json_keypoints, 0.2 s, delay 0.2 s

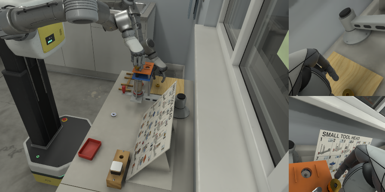R 598 -47 292, 1 2 -100, 70 -71 -1, 19, tips 15 26 134, 16 75 136, 7 47 80, -11 43 71. L 691 202 70, 0 0 -100, -94 34 0, 28, tips 14 -20 134, 17 -81 135, 7 -47 80, -11 -44 71. Base. Camera 779 -954 816, -12 78 -61, 98 19 5
{"right": {"points": [596.7, -49.5, 411.7, 583.9, -33.5, 291.8, 611.2, -61.4, 291.5], "thumb": [14.5, 26.0, 134.1], "index": [16.5, 75.4, 135.6], "middle": [6.9, 47.2, 79.8], "ring": [-10.8, 43.3, 71.4]}, "left": {"points": [690.5, 202.0, 190.5, 668.1, 209.9, 70.4, 713.0, 193.9, 70.5], "thumb": [13.6, -20.1, 134.1], "index": [16.8, -80.6, 135.3], "middle": [6.9, -47.2, 80.2], "ring": [-11.0, -43.7, 71.1]}, "base": [0.0, 0.0, 0.000]}

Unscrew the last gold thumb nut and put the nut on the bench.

{"right": {"points": [596.1, -47.2, 412.0, 586.0, -30.3, 292.0, 605.7, -64.3, 292.0], "thumb": [15.0, 25.4, 134.0], "index": [16.3, 74.9, 135.6], "middle": [6.9, 47.3, 79.8], "ring": [-10.7, 43.3, 71.5]}, "left": {"points": [690.5, 201.7, 190.7, 667.9, 209.7, 70.7, 713.0, 193.6, 70.7], "thumb": [14.0, -20.0, 134.1], "middle": [6.9, -46.8, 79.7], "ring": [-10.7, -43.8, 70.5]}}
